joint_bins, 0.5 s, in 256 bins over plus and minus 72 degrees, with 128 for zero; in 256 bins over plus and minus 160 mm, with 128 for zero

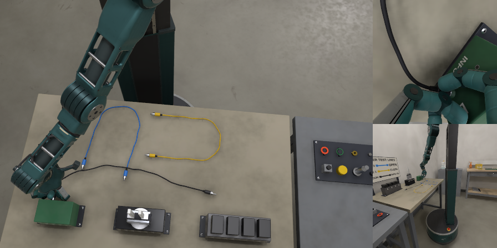R joints 59 38 32 -14 -89 -36, 323 -404 850, 28 -10 -96, 90 -33 29, 20, tips 0 29 105, 12 7 132, -11 6 132. Torso joints 824. Base. Camera 617 -91 2020, -33 14 -93, 29 96 4

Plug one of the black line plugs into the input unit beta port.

129 126 131 133 134 127 10 128 128 128 128 128 128 128 128 128 128 128 128 128
